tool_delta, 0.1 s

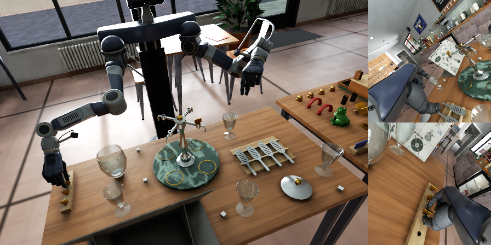R -586 729 600, 2 100 -8, 27 -9 -96, 13, tips 15 27 124, 15 67 125, 6 44 74, -10 40 66, -22 39 59. L 204 483 807, -23 86 -45, 40 50 77, 48, tips 15 -4 124, 15 -89 125, 6 -43 74, -10 -40 66, -21 -39 59. Base. Camera 765, -6 61 79, 99 10 0

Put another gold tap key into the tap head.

R500500500500500500499t500502500i500498500m500500500r500501499l500501499 L500500500500500500499t500500500m500500500r500500500l500500500
